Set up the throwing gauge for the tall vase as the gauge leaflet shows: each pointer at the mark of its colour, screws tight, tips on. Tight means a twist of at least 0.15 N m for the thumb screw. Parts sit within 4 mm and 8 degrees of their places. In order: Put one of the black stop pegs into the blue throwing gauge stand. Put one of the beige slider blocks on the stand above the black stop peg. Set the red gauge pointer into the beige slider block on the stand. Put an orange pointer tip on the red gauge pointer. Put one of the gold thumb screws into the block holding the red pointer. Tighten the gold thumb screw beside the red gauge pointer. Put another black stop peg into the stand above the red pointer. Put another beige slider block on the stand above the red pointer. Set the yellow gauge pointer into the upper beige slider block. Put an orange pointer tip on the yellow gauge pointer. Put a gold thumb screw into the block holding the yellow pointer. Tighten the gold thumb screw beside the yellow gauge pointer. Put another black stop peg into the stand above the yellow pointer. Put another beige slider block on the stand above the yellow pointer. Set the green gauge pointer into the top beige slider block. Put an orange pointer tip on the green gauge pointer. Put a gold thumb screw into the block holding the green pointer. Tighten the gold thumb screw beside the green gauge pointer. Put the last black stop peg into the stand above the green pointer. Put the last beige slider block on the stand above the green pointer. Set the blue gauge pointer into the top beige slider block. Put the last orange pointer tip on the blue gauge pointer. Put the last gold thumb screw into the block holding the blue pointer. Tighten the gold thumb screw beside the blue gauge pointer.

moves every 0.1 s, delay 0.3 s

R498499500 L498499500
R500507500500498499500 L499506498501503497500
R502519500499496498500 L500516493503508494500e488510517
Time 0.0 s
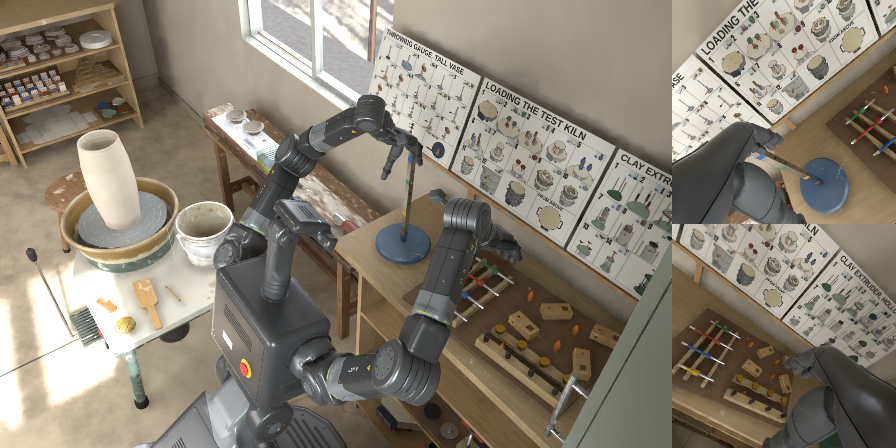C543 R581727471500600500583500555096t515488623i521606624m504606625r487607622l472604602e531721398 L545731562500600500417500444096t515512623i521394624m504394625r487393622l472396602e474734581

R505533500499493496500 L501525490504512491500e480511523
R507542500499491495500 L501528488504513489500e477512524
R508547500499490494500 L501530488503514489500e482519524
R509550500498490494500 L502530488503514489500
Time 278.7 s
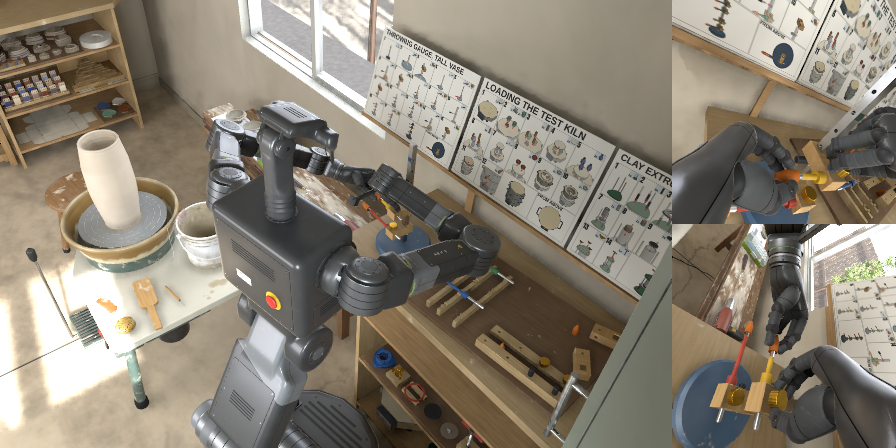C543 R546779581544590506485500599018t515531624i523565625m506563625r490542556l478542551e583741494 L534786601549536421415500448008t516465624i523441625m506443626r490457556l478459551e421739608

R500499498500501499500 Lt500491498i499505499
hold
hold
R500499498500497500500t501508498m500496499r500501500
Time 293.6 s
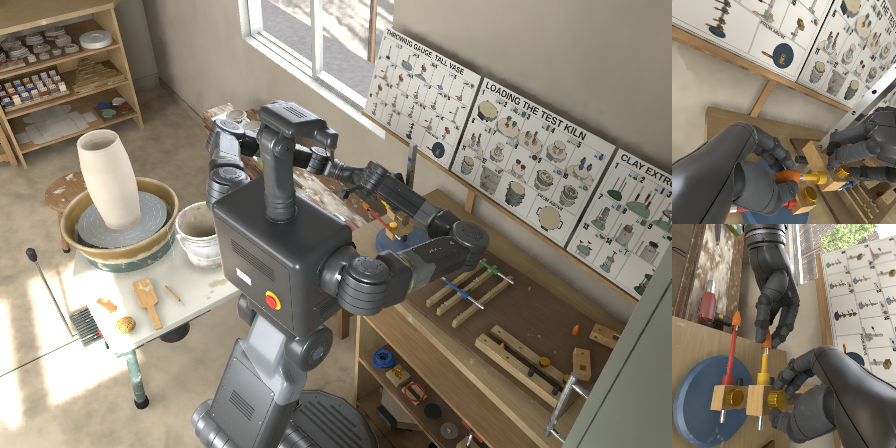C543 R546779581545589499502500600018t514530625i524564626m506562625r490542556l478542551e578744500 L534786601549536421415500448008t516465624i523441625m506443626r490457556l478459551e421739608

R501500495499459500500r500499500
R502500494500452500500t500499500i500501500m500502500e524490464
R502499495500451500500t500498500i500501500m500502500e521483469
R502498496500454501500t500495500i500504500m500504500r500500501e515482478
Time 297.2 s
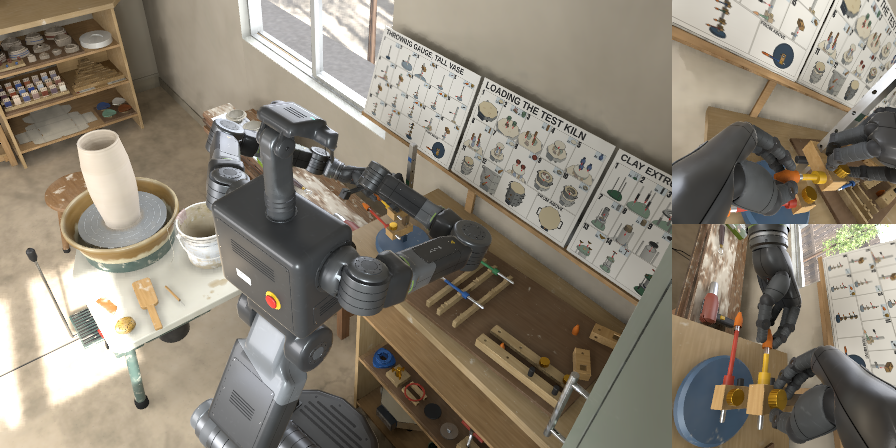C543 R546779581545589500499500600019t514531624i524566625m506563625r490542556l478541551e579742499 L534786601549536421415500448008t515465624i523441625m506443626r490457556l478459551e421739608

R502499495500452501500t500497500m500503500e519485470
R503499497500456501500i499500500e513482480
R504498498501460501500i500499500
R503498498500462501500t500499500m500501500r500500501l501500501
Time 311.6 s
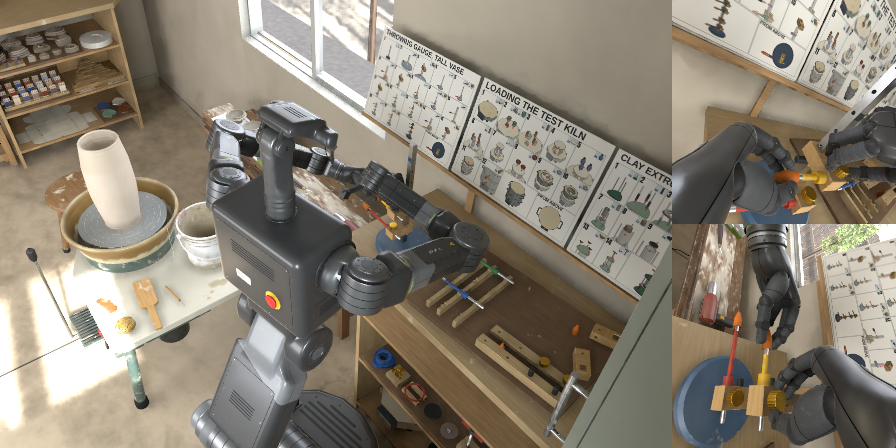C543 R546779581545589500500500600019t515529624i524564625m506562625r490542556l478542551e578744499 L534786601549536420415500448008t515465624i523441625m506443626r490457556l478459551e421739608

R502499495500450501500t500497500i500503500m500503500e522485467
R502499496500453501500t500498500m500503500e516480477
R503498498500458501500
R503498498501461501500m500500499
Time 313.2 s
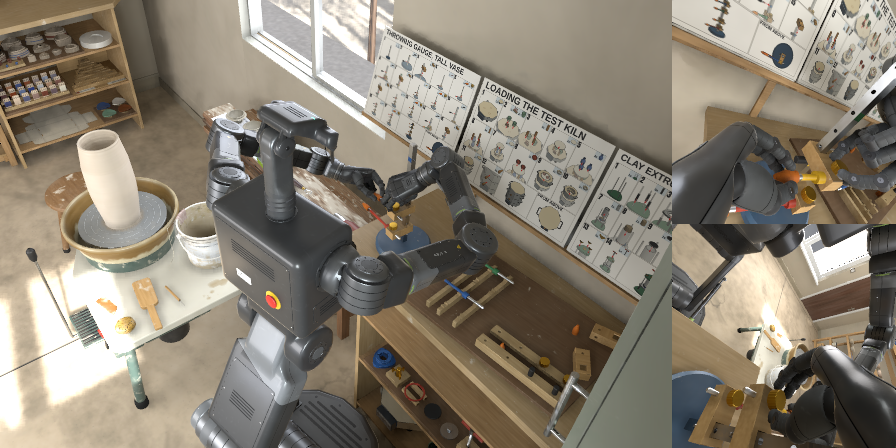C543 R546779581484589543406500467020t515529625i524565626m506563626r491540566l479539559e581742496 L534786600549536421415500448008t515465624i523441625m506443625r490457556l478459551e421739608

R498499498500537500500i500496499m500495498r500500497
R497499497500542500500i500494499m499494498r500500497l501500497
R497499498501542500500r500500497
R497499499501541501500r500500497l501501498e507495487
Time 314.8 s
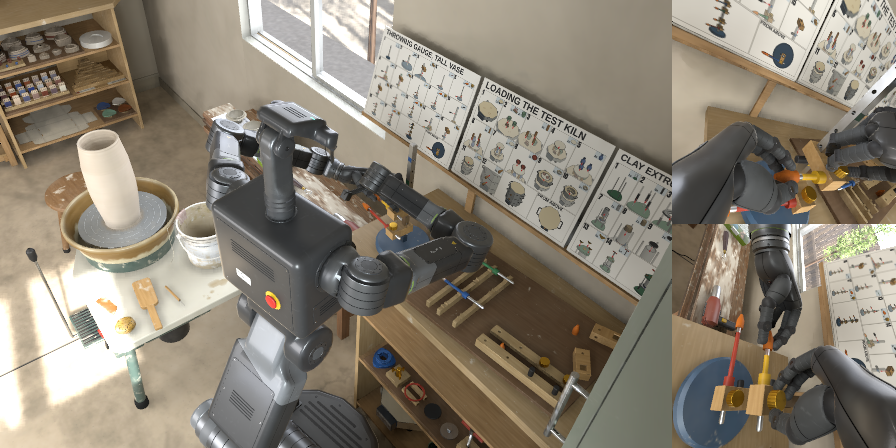C543 R546779581545589501498500600018t515530624i524564625m506562625r490541557l478541551e580742498 L534787601549536420415500448008t515465625i523441625m506443626r490457556l478459551e421739608

hold
hold
R500499498500498500500t501504500i500498500m500498500
R500499498500492500500t500500501i500499500m500499500
R500499497500476500500t500499500i500501500m500501500
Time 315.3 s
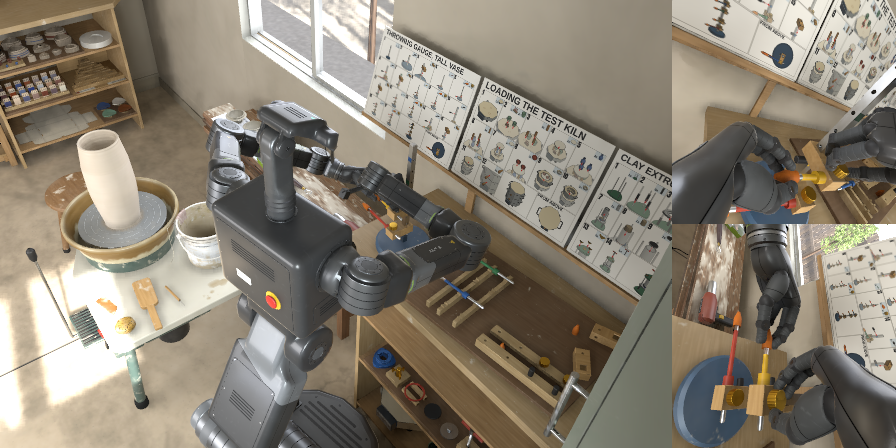C543 R546779581545589500501500600019t515530624i524565625m507562625r490543556l478542551e579743500 L534786601549536421415500448008t515465625i523441625m506443626r490457556l478459551e421739608

R501499495499460500500t500499499i500502500m500502500
R502499494500452500500t500499499i500503500m500503500
R503499495500451501500t500497500i500503500m500503500e521484468
R503499497501455501500e515480478
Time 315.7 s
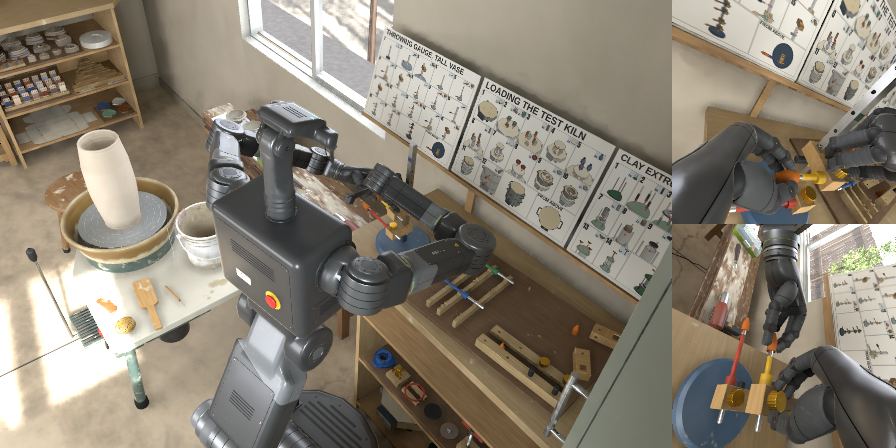C543 R545779581545589506486500599021t515528625i524565625m507563626r490543556l478542551e581742496 L534786601549536420415500448008t515465625i523441625m506443625r490457556l478459551e421739608

R504498498501459501500
R504498498500462501500i500499500
R504498498500462501500e496512504
R503499498500460501500e491519511
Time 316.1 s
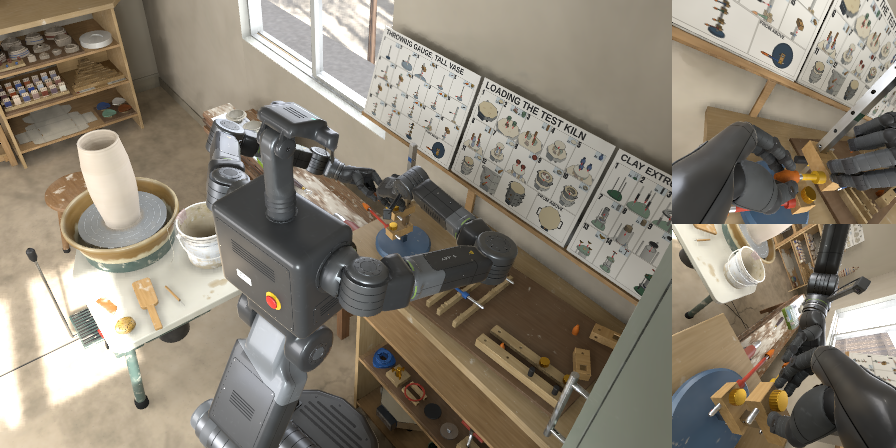C543 R546779581530589534423501564028t515526624i524569625m507567626r490543556l478542551e589737484 L534786600549536421415500448008t515465625i523441625m506443625r490457556l478459551e421739608

R503499499500458501500m500502500r500498504l500498504
R503499500500453501500t500501500m500499500r500498509l501497508
R502498500500460501500t500505500i500495500m500494500r500498509l501498508
R500498499500476501500
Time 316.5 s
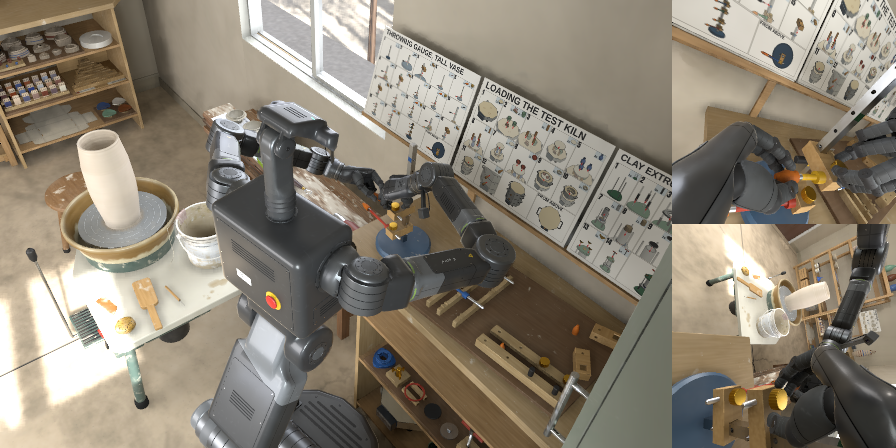C543 R546779581510589544402501522028t515525624i524568625m507567626r490543556l478542551e589740484 L534786601549536421415500448008t515465625i523441625m506443625r490457556l478459551e421739608

R500499498500489499500t500505500i500495500m500494499
Rt500502500i500501500m500499499
R501499498500501499500t500504499i500498499m500497499r500500499
R501499498500505500500t501508497i499495498m499495498r500500497l500500498
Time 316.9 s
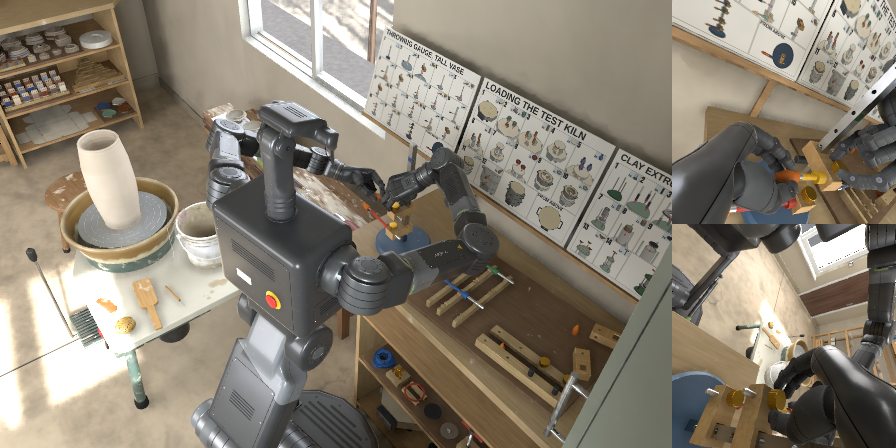C543 R546779581485589543405499468020t515529624i524565626m507563626r490540566l479539559e582741495 L534786601549536420415500448008t515465625i523441625m506443625r490457556l478459551e421739608

R500499498500515500500i499495499l501500497
R499499498500530500500r500500497e516500474
R498499497500540500500t501508498i499495499m500495498r500500497l501501497
R497499497501543500500t501509498i499494499m500494498r500500497
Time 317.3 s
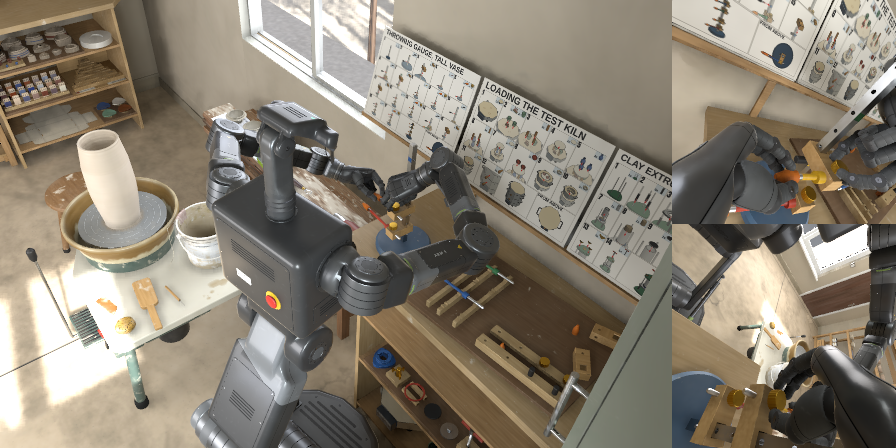C543 R546779581487589543404500472019t515530624i524565625m506562626r490540564l479539558e582741496 L534786601549536420415500448008t515465625i523441625m506443625r490457556l478459551e421739608

R497499498501542500500t501510498r500500497l500500498
R497499499500540500500r500501497l500500498
R498499499500539500500i499494498l500500498e502494498
R498500500501539500500r500501498l500501498
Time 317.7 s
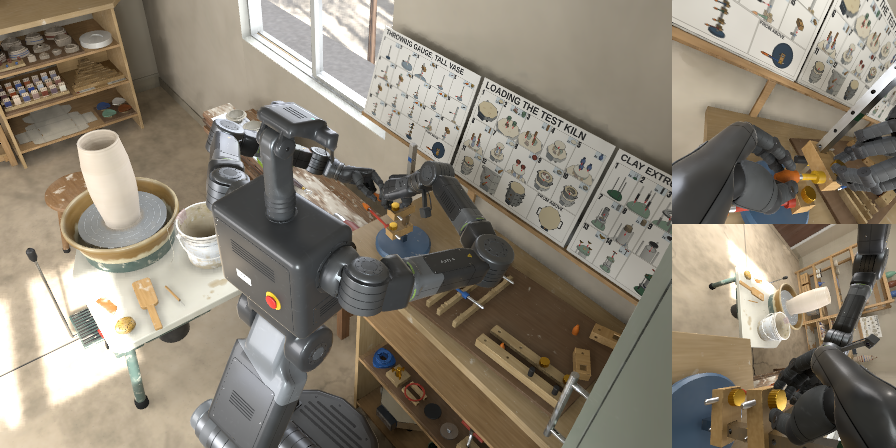C543 R546779581509589544402501518018t515530624i524565625m506562625r490540561l479540555e588740485 L534786600549536421415500448008t515465625i523441625m506443625r490457556l478459551e421739608

R498500500501540500500
R498499500501541499500r500501498l500501499
R499499501501542499500
R499499501501543499500
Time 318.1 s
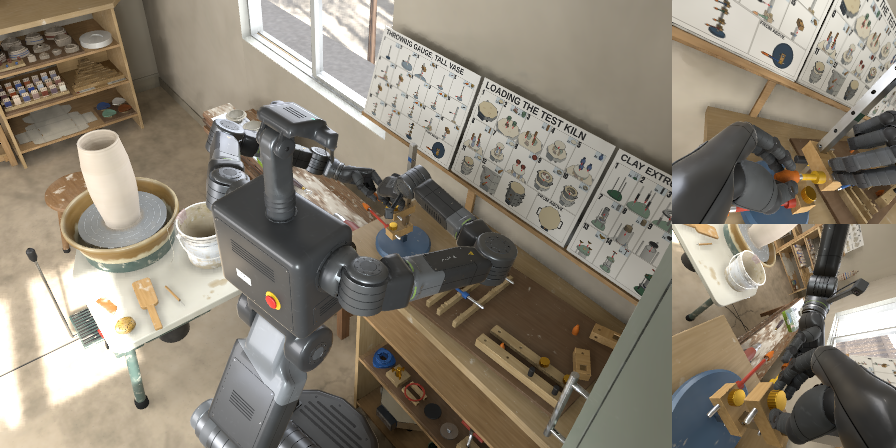C543 R546779581533590530431501572018t514530624i523564625m506562626r490541558l479540552e589738483 L534786601549536420415500448008t515465625i523441625m506443625r490457556l478459551e421739608

R499499501500540499500r499501499l500501499
R500499500500527499500
R500499499500514500500t502508498i500497500m500496498r500501499
Rt502507498r500501500
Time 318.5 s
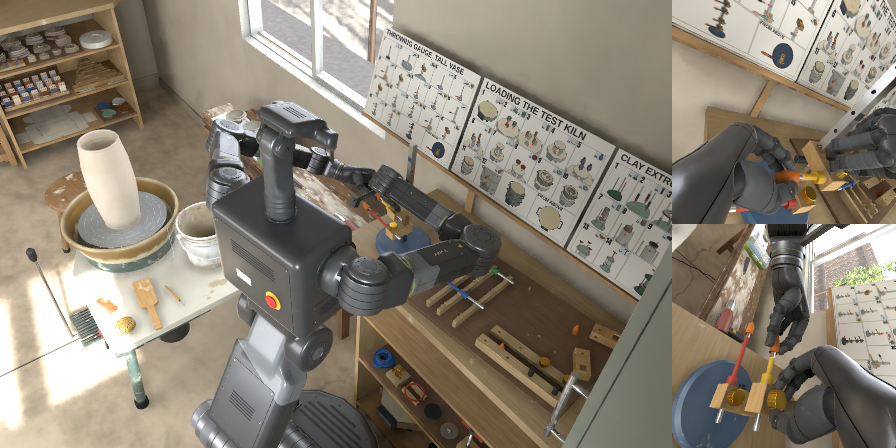C543 R546779581544589511476500597018t514530624i523564625m506562626r490542556l478541552e583741494 L534786601549536421415500448008t515465625i523441625m506443625r490457556l478459551e421739608

Rt503508498
hold
Rt502509498i499497499m500495498
Rt502511497i499496499m500494498
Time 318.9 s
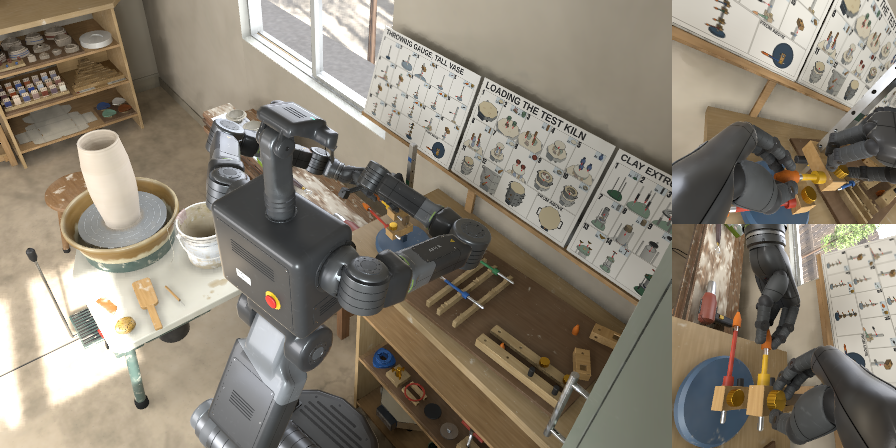C543 R546779581545589500501500600018t514529624i524563625m506562626r490543556l478542551e579742500 L534786601549536421415500448008t515465625i523441625m506443626r490457556l478459551e421739608

Rt503511497
Rt503509497i499497499m500495498
Rt503510497i499496499
Rt503511497m500494497
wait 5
Lt501490497m500504499
R500499498500500499500t502508498i499497499m500496498
R500499498500497499500t501502500i500499500m500499500
R500499497500491500500t500499500i500501500m500501500
R501499496501477501500t500499500i500502500m500501500
R502500495502463502500t500498500i500502500m500502500e524496465
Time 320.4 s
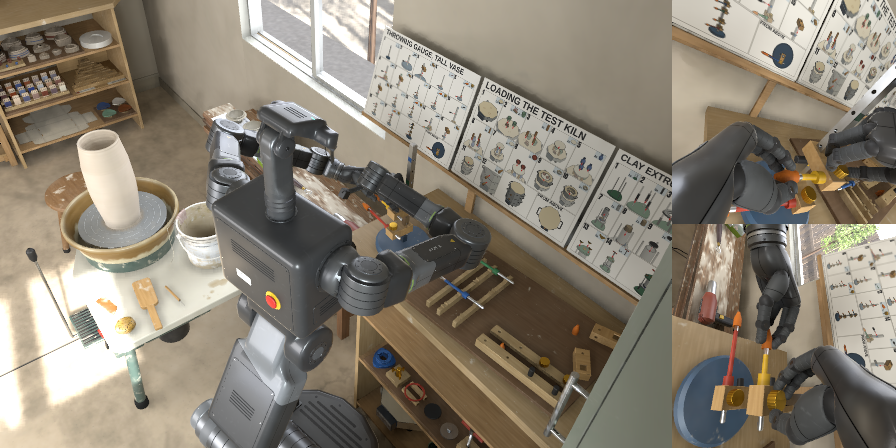C543 R546779581545589500500500600019t514530624i524564625m507562625r490543556l478542551e579742500 L534786601549536421415500448008t515465625i523441625m506443626r490457556l478459551e421739608

R503499495503455503500t500498500i500502500m500502500e525493460
R502499495503455503500t500497500i500503500m500503500e521488465
R502498496503459504500m500503499e515484475
R503498498502464504500i500501500 Lt502488496i499506498m500505498
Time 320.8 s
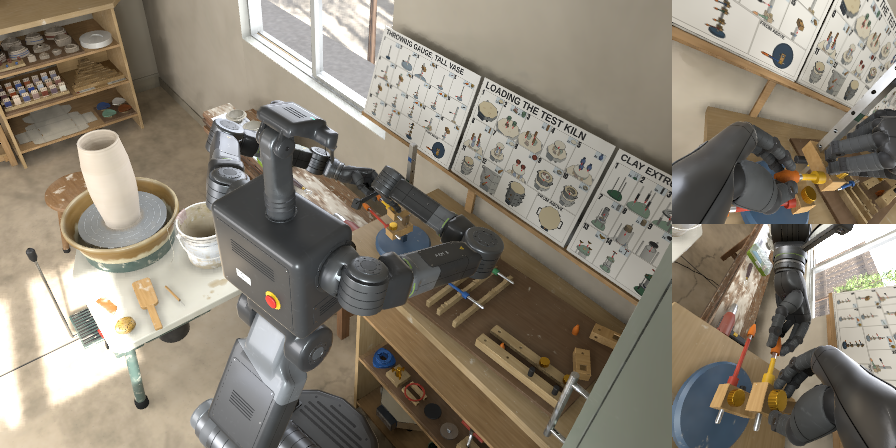C543 R546779581541590517464499593023t514527624i524567625m507564626r490543556l478542551e584741492 L534786601549536421415500448008t515465625i523441625m506443626r490457556l478459551e421739608

R504497499502470504500t501506500i500501500m500495500r500497510l501497509 Lt502489496r500499500l500499500
R503497499502480504500t501505500m500496500 Lt502490497i499505498m500504498
R502498499502489504500t501505500m500495500
Rt500501500m500500499
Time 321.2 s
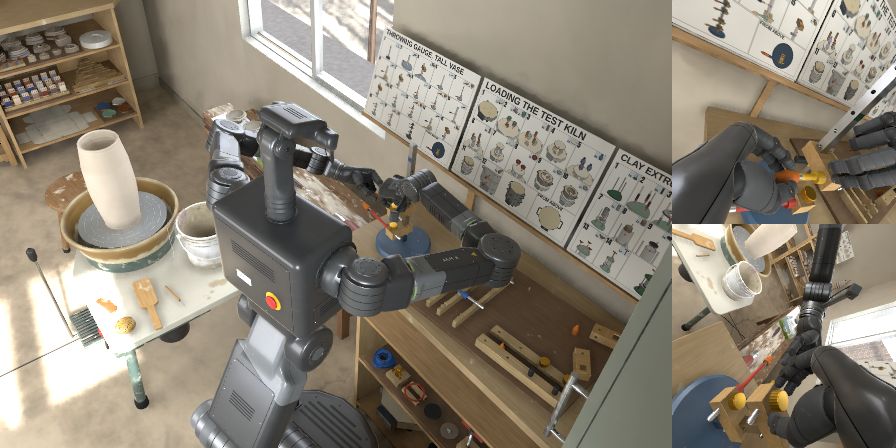C543 R546779581524590536424495564028t514525624i524570625m507567625r490543556l478542551e591736481 L534786601549536421415500448008t515465625i523441625m506443626r490457556l478459551e421739608

R500499499500500501500t500508498i499496499m499495498l500500499 Li499505499
R499499499500504500500t501515496i499493499m499492497r500500497l500500497
R498499498500510500500t502519494i499491498m499490496l501500497
R497499498500520500500t502519493m500490496r500500497l501501497e498509500
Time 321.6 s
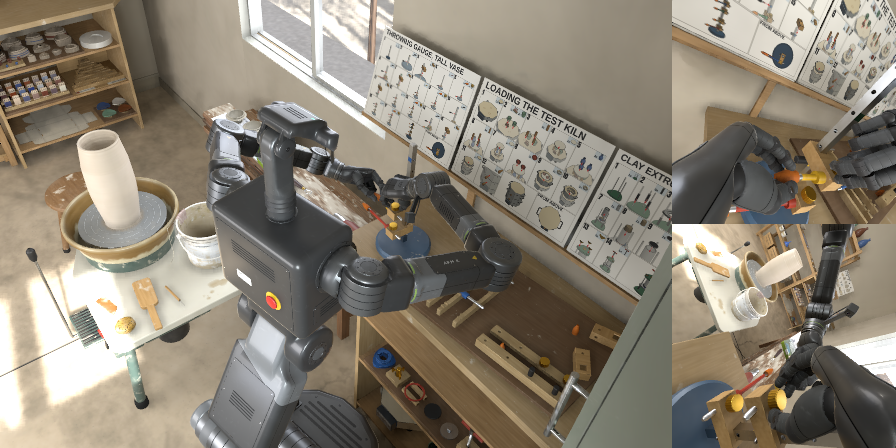C543 R546779581512590542413490548023t515529624i524570625m507564626r490540566l479539560e591738479 L534786601549536421415500448008t515465624i523442625m506443626r490457556l478458551e421739608

R496499499500529500500t503522491i499492498m500488495r500500497e493526503
R496498499500534500500t504525489i499491497m499487494l501500498e488535508
R497498500500540500500t506528488i498490497m499486494r500500497l500500498e483530518
R497498501500547499500t507530487i498489496m499485493l500500498
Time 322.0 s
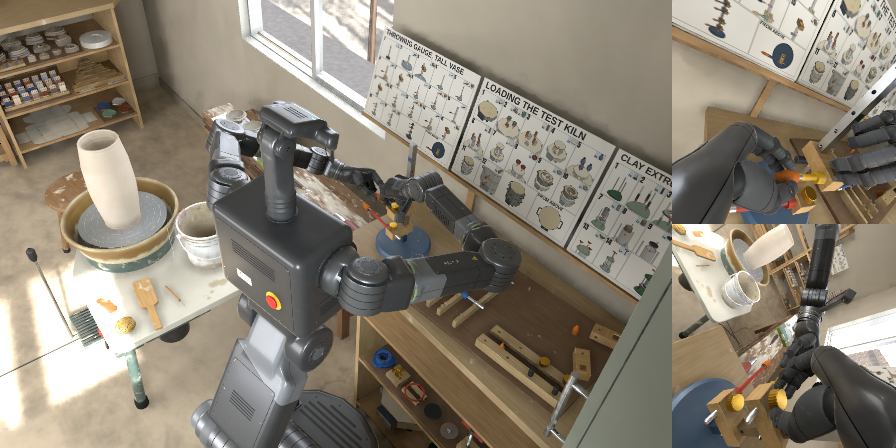C543 R546779581518590539421490560017t514532624i523565624m506563625r490540563l479539556e591738479 L534786601549536421415500448008t515465624i523442625m506443626r490457556l478458551e421739608

R497497501501543499500r500501497l500500498
R498497500502527499500l500501498 Lt502489497i499506498
R499498499501512499500 Lt502488497m500506498
Rt510530487r500501498l500501499 Lt502488496i499508497
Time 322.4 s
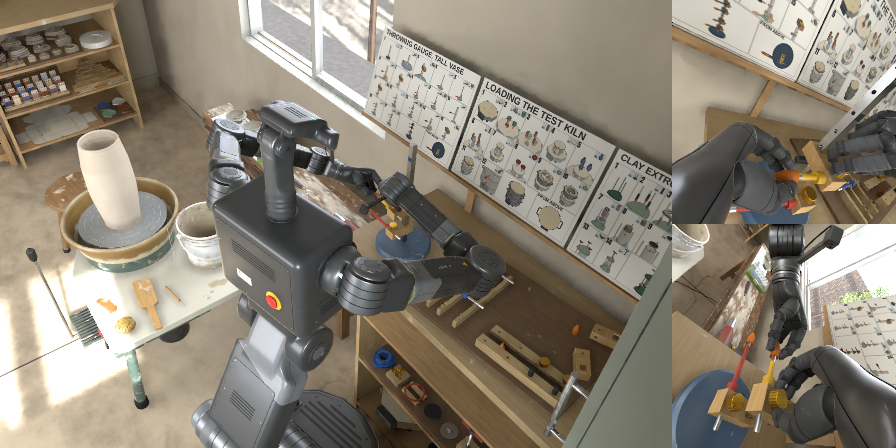C543 R546779581535591523464491593016t512533623i523564624m506562624r490540560l479540554e585750486 L534786601549536421415500448008t515465624i523441626m506443626r490457556l478458551e421739608

R500498498500502500500 Lt502491497i499506498m500505498
Lt502490497
Ri498490497r499502499l500501499 Lt502489497i498507498m500506498
Rt508523491i499493498m500489495r500501500 Lt502487496m500506497
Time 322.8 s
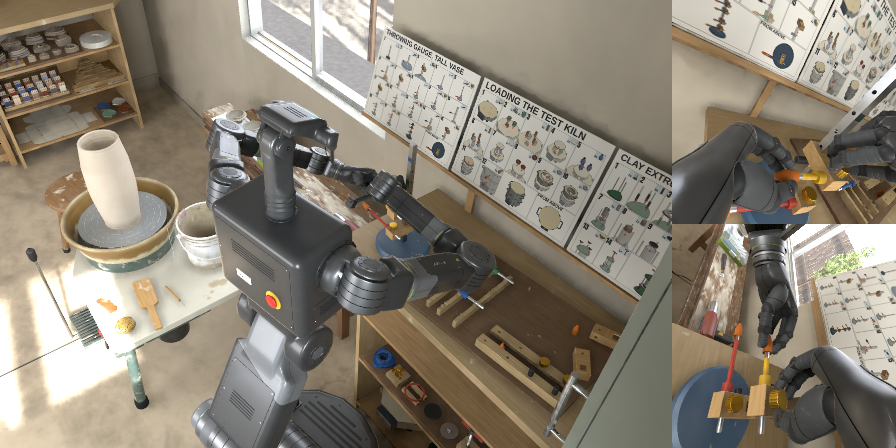C543 R546779581541590515487490599015t511533623i523564624m506562624r490541557l478541552e581752491 L534786601549536421415500448007t515464624i524441625m506443626r490457556l478458551e421739608

R500498498500497500500t503508498i500497500m500496499l500500501
R500498498500492500500t500499500i500501500m500501500r500499500l500499501
R500499497500481500500t500499500i500501500m500501500r500499500 Lt502489497m500505498
R501499497500469500500t500499500i500502500m500502500 Lt502491497i499505498m500504498
R502499496500463500500t500499500i500503500m500502500
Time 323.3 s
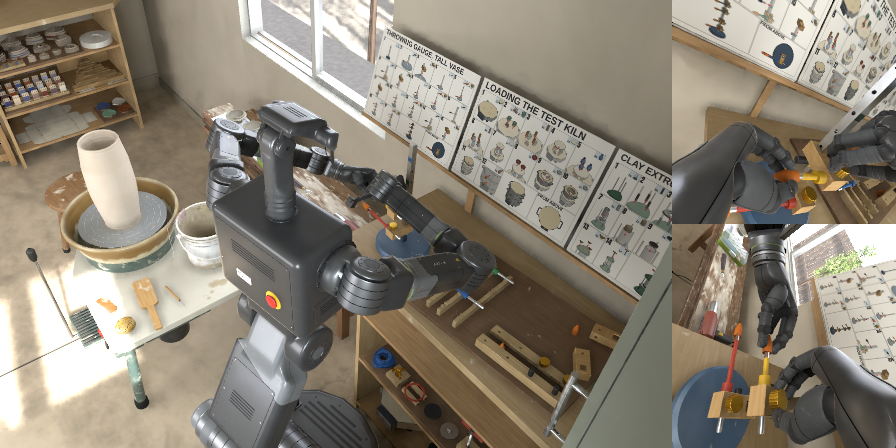C543 R546779581540590515486490599016t511532624i524564624m506563625r490542556l478542551e581752491 L534786601549536421415500448008t515464624i524441626m506443626r490457556l478458551e421739608

R503498497500462500500t500499499m500503499
R503498498500462501500t500499499i499500500
R504498499501463501500t504502501i500502502m501498501r500499509l501498508
R503497499501473501500t504503501i500500501r500499510
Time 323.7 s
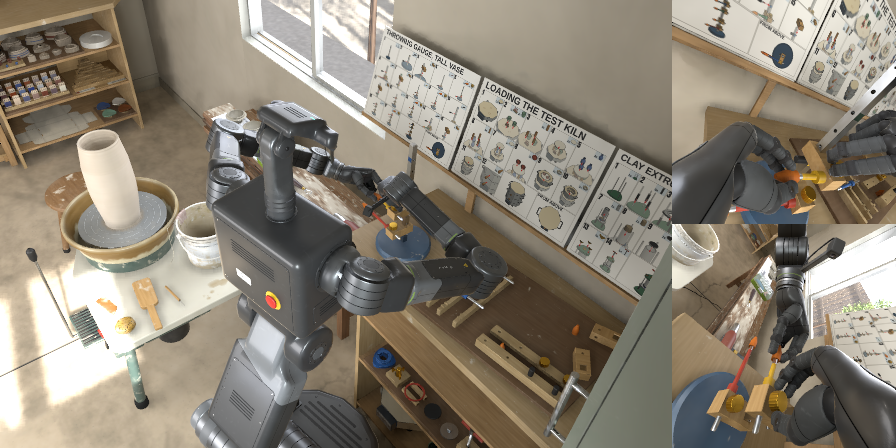C543 R546779581532590528450491586022t511529624i524566624m506565625r490541556l478541552e587749483 L534786600549536421415500448008t515465625i523441625m506443626r490457556l478458551e421739608

R502497499501485501500i500498501m500496501
Rt501500500i500495500m500494500
R500500498500498500500m500494500
R499500498500502500500i500495500m500497500
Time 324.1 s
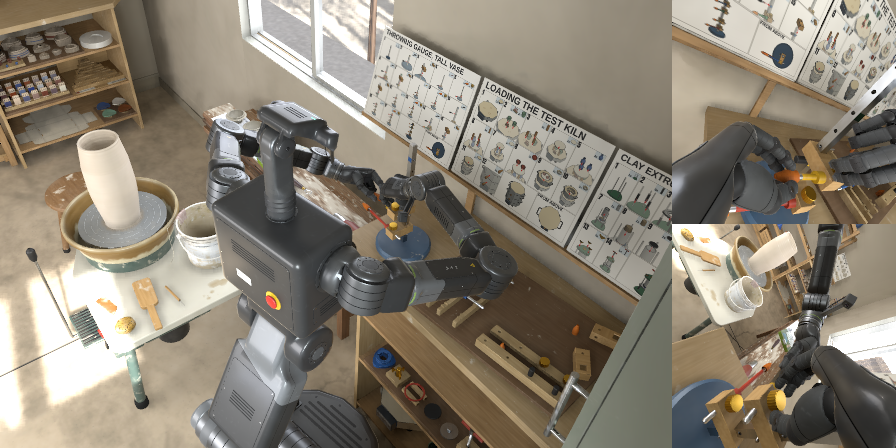C543 R546779581515590540416490554023t514529624i523569625m507565626r490540564l478539558e589744479 L534786601549536421415500448008t515465624i523441625m506443626r490457556l478458551e421739608

R500500498500506500500t501507498i500498499m500497498
R499500498499518500500t502520494i499493498m499492496r500500498l500501498e499505500
R498500498499530500500t504531488i498487495m499486493r500500497l501500497e496510503
R497500499500537500500t505533486i498484494m499484491r500500497l501501497
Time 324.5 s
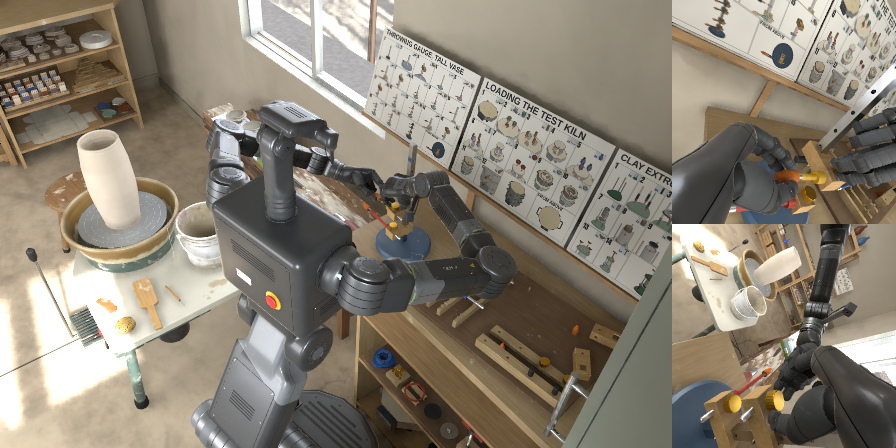C543 R546778581513590542414489550020t515528625i524564626m506560626r490540566l479539560e589745480 L534786601549536421415500448008t515465624i524441625m506443626r490457556l478458551e421739608

R497499500500543500500m499483491r500500497l501501497
R497498501500548499500t509532486m499483492r500500497
R498498501501543499500t511532486r500500497l500500498
R499497500502527499500t512533486m500485493r500500497l500500498
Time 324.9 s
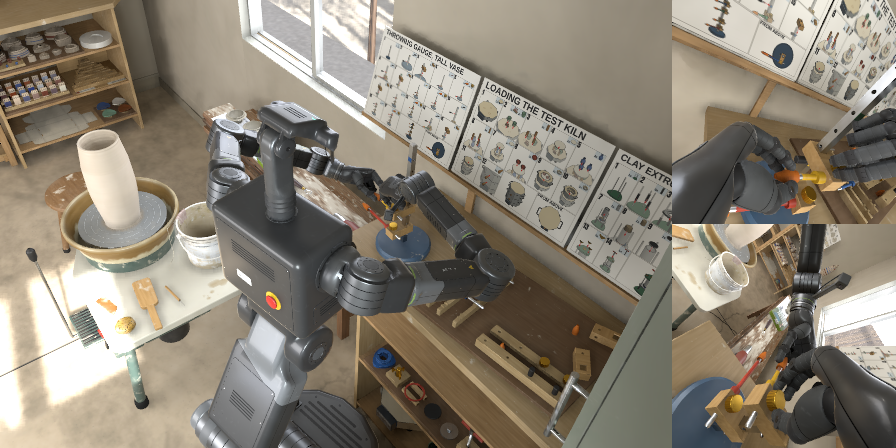C543 R546779581526590533436490577015t511531624i524562625m506560625r490540563l479539557e588748481 L534786601549536421415500448008t515465624i524441625m506443626r490457556l478458551e421739608

R498498498501513500500 Lt502490497i499506498m500505498
Rt513533485i496486495m500489494r500501497l500501498
Lt502489497i499507498
Lt502488497m500506498
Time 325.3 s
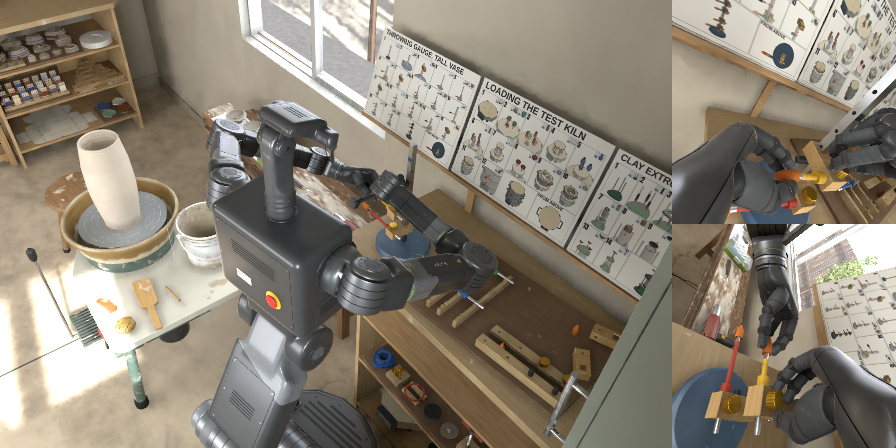C543 R546779582540590517482490598012t509532624i525562624m505556624r490540560l479540554e581752491 L534787601549536421415500448008t515465624i524441625m506442626r490457556l478458551e421739608

Rt514532486i497485495r499501499l500501499 Lt502488496
Rt511525490i497488496m500491496 Li498508497
R498498497500498500500t504509498i499496499m500497499r500500499
R499498497500493500500t500499500i500501500m500501500r501499501l500499501
R499499497499481500500t500499500i500501500m500501500
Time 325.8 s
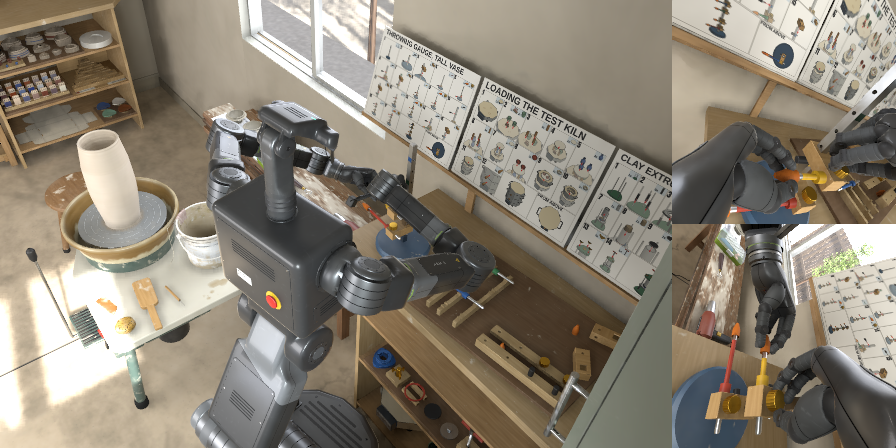C543 R546779581540590515488489599012t510532624i524562624m505557624r490541557l478541552e581752492 L534786601549536421415500448008t515464624i524441626m506442626r490457556l478458551e421739608

R500499496499469499500t500499500i500502500m500502500 Lt502491497i499505498m500504498
R501500496500462500500t500499500i500502500m500503500
R502500496500461501500t501494499i500506500m500508500r500500501l501500501
R502499497500462501500t504494500i500506501m501510501r500499503l500500502 Lt502490497
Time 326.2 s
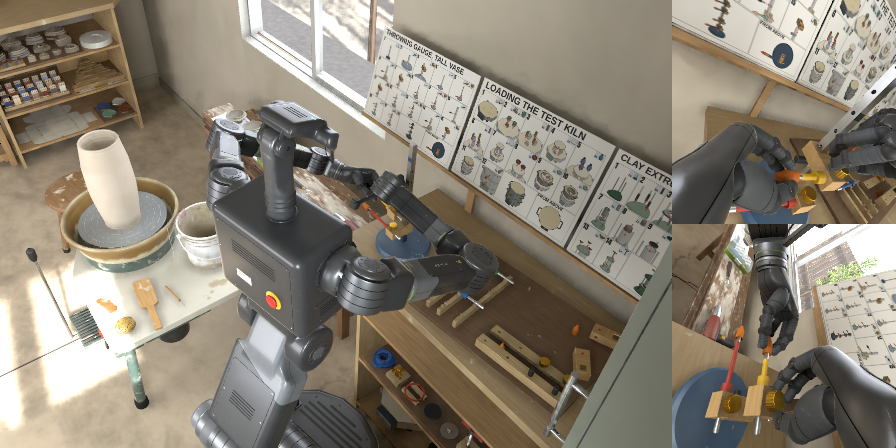C543 R546779581539590519476490597016t509530624i524564625m504558624r491541557l478541552e583752489 L534786601549536421415500448008t515465624i524442625m506443626r490457556l478458551e421739608

R503498498500464501500t506504500i499499500m502504501r499499508l501498507 Li499505499
R503498499501473501500t504505501i499496500m502503501
R502498499501485501500t502505500i500495500
R500499498500493500500t501500500i500496500
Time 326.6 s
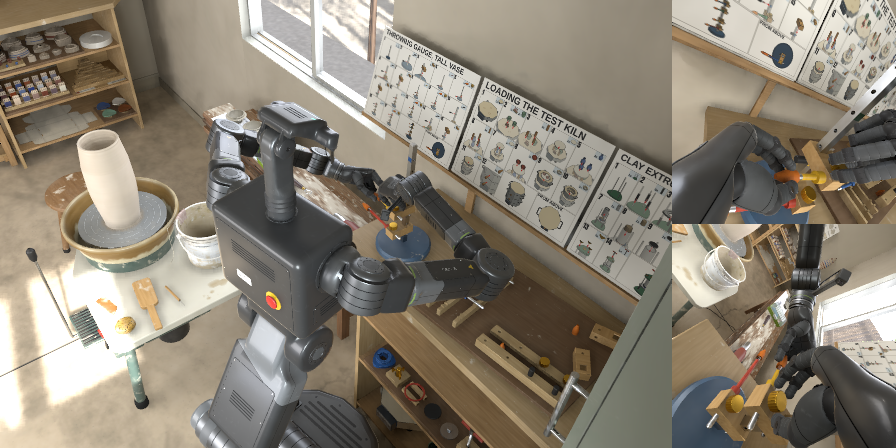C543 R546779581524590536430491571028t511525624i524570625m505566624r491540559l478541553e589746480 L534786600549536421415500448008t515465624i524442625m506443626r490457556l478458551e421739608

Ri500496500
R499499498500502500500t501505499i500499500m500498500
R500499498500507500500t502518495i499494498m499492497r500501498l500500498
R499500498500518500500t503530489i498488496m499486495r500500497e498508499
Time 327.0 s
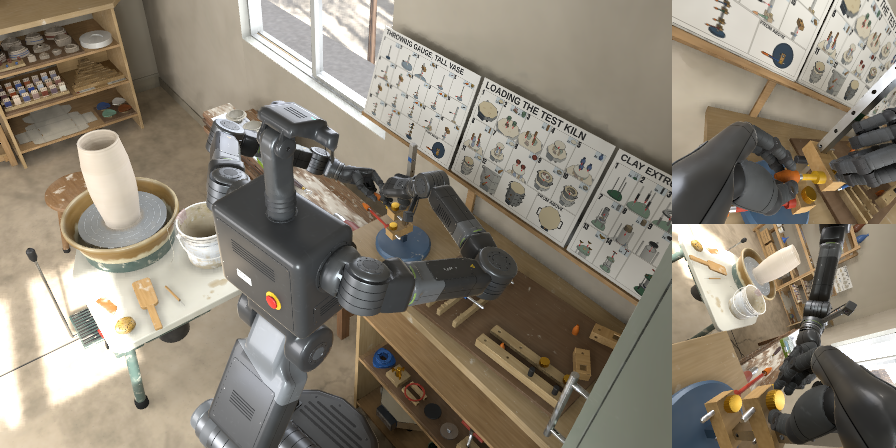C543 R546779581513590541414490550024t515528624i524565625m507569625r490540566l479539559e589745480 L534786601549536421415500448008t516465624i524442625m506443626r490457556l478458551e421739608

R497500499500529500500t504532486i497484494m499487494r500500497l501500497e494513504
R496499500500537500500i497482493m500490496r500500497 Lt502489497i498506498m500505498
R496499501500543499500t508531486i497483494r500500497l501501497 Lt502488497
R497498502500550499500r500500497 Lt503487496i499507497
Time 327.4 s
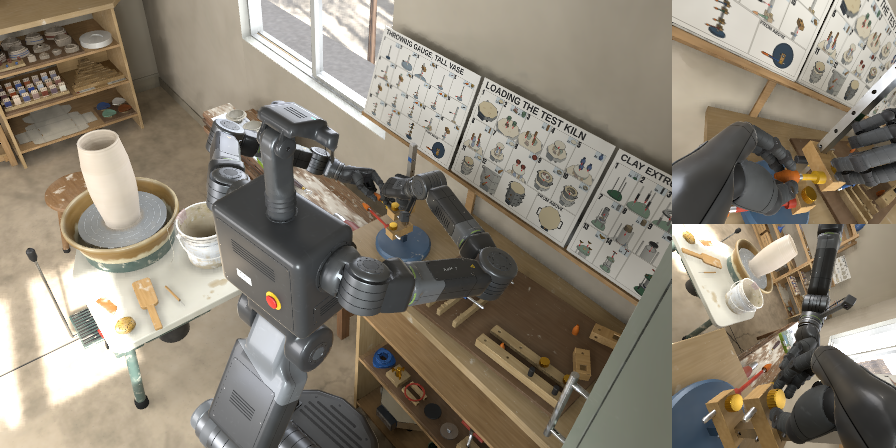C543 R546779581517590539420490559016t514532624i524565625m506562623r490540564l479539558e589746479 L534786601549536421415500448008t515465624i524442625m506443626r490457556l478458551e421739608

R499497501501544499500t513532486r500500497l500500498 Lm500506497
R499497500502527499500r500501497l500500498
R500498498501512499500t516532486l500500498
hold
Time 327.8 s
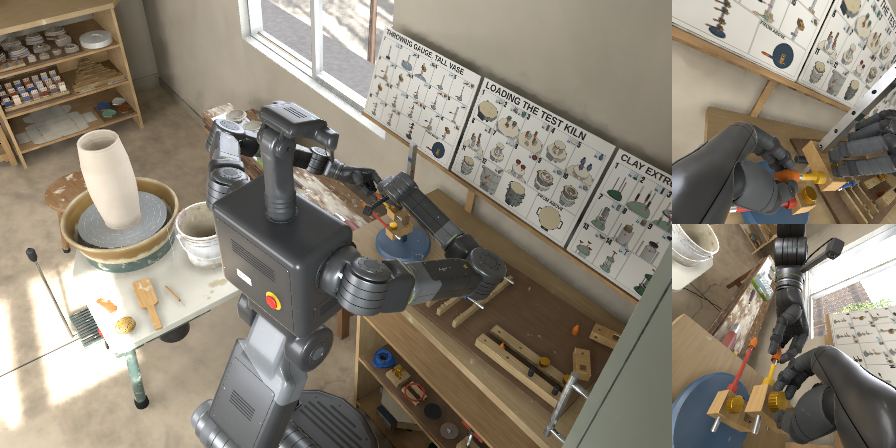C543 R545779581534591526457491590015t508532623i524562624m506562623r490540561l479540555e584752487 L534786601549536421415500448008t515465624i523441626m507442626r490457556l478458551e421739608

Rt517532485r500501498l500501499
hold
Rt518532485m499490496r500501499l500501499
Rt513523492i498489497m499493498
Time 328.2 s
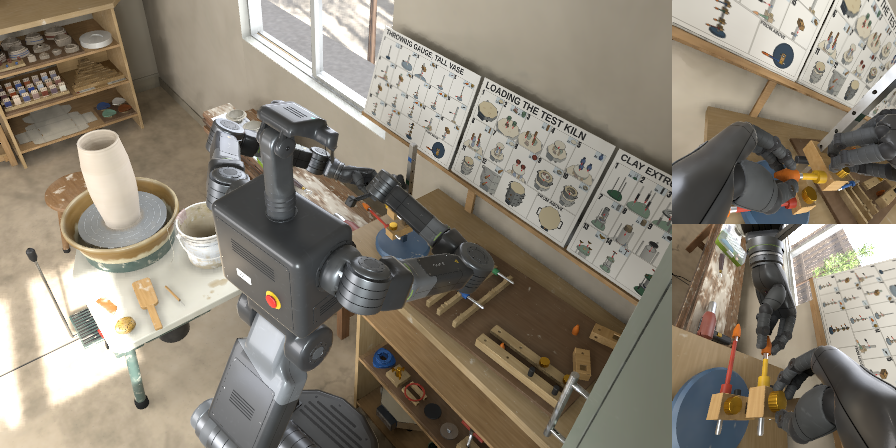C543 R546779581540590515488489599014t507533623i524562624m506562623r490541558l479540552e580754492 L534786601549536421415500448008t516464624i524441625m507442626r490457556l478458551e421739608

Rt503507498i499496499m500498499 L499498499
Rt499499500i499500500m501501500r500499500l500499501
Rt499499500i500501500m501502500 L499499500
R499498498t500499499i500501499m500503500 Lt501493498i498505499m499504499
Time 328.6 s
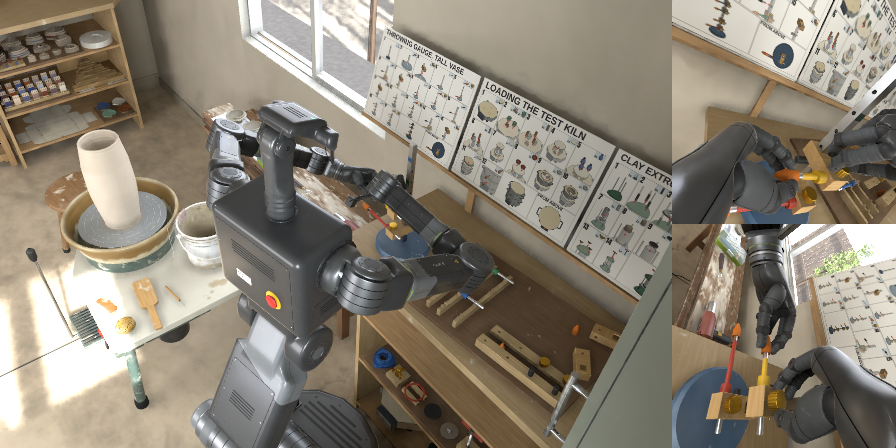C543 R546779581540590515488489599014t508533623i524562624m506561623r490542556l478541551e580754492 L534786601549536421415500448007t516464624i524441625m507442626r490457556l478458551e421739608

R498496498t500498499i500502499m500503500 L500499499501500500500t500498500i499501500m500501500
R497492498t502492500i500506500m500507501r500500502l501500501 L501499498t500501500i500499500m500499500
R494485497t505490501i500509501m500509502r500501504l501499502 Lt500501500
R493483496t506493501i500506501m500506502r500500504l501499505 Lt500501499i500498499m500498499
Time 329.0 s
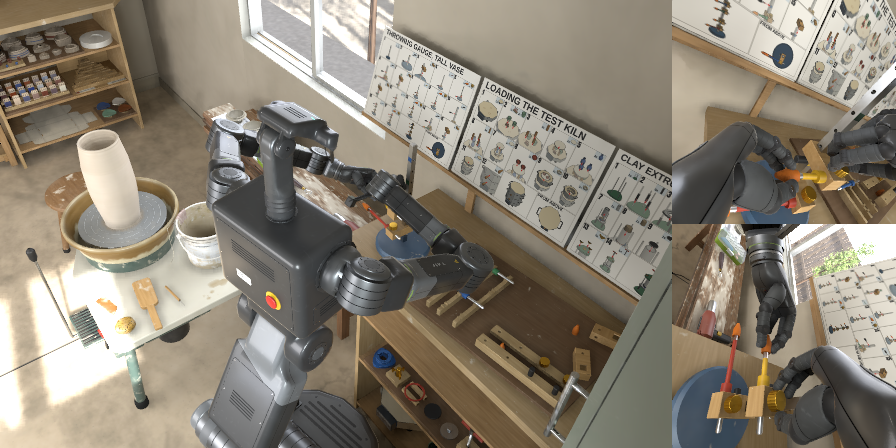C543 R546779581541590514489489599019t507530623i524565625m506564623r490541557l478540552e580754492 L534786601548536420415500448008t516464624i524441625m507442626r490457556l478458551e421739608

R496488496t505497501i499502501m500502501 L499498501t500502500i500497500m500497500
Rr499500502 L496498504t500506500i500493500m500492500r500501502l500501501
Rr499500502l500500502 L494499508t500508500i500493500m500491500r500502503l501502503
R500499499r500500502 L492499511t499506500i500496500r500503504l501502506
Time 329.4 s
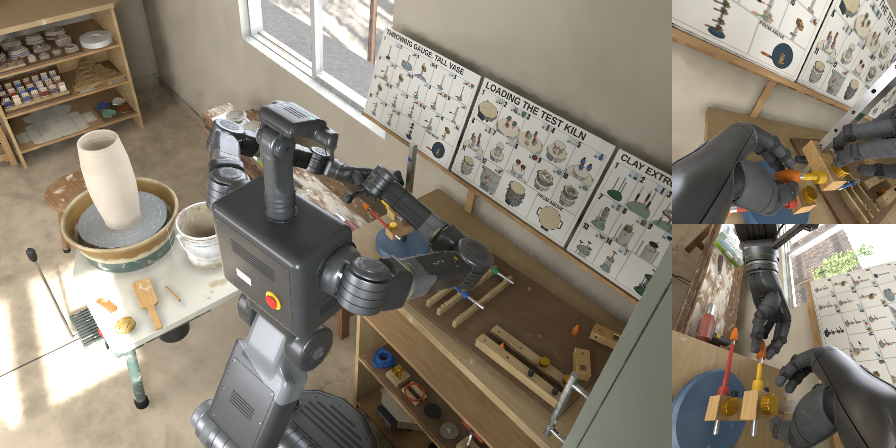C543 R543774581541590514489489599036t512521624i524572625m506572625r491541560l479539555e580752494 L534786601548537421415500448012t516467625i524439625m507441626r490457556l478458551e421739608

Rt501501500r500500502l500500502 L490499516m500498500r500503504l500501504
Rr500500502 L489499517r500502504l500500502
Rr500500502 L492499510r500500502l500500502
Lr500500502
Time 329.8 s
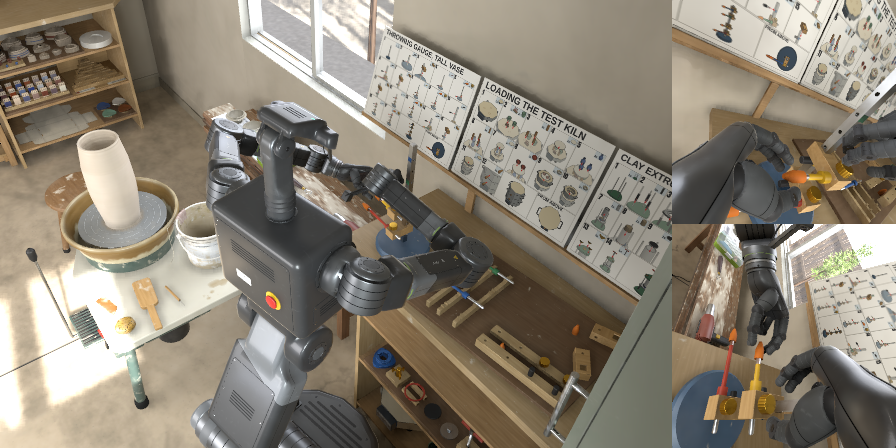C543 R543773580541590514489490599037t514521624i523572626m506572625r490541563l479539558e580751494 L532786604548537421415500448027t516474624i524432625m507432626r490459559l478460554e420738608

Rr500499501 Lr500500502
Lr500500502l501500501
L501498499
L500495503504499500500r500499501
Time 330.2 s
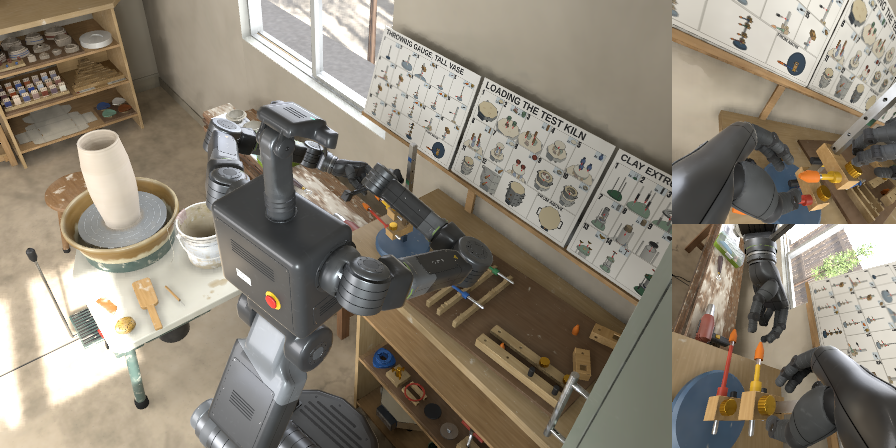C543 R543773580541590514489490599036t515521624i523572626m506572625r490541565l479539559e580751494 L528786609548537421415500448028t515475625i524432625m507432626r490460563l478460558e419738608

L500491510510497500500r500499501l500501501
L503485513515496500500
L509480511517496501500
L514478508517495501500
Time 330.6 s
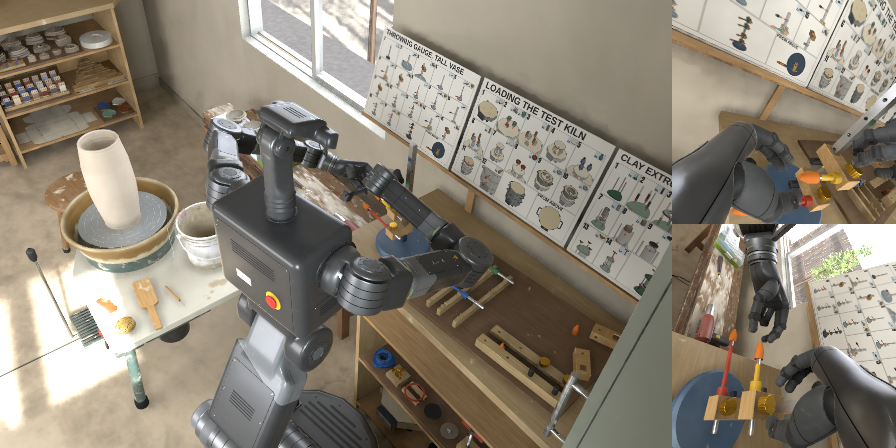C543 R543773580541590514489490599036t515521624i523572626m506572625r490540566l479539559e580751494 L529786610549538422415501448028t515475625i524432625m507432626r490460565l479460559e419738608

L516478507517494501500
L516479506516494501500
L517479506516494501500
L517480506516493501500
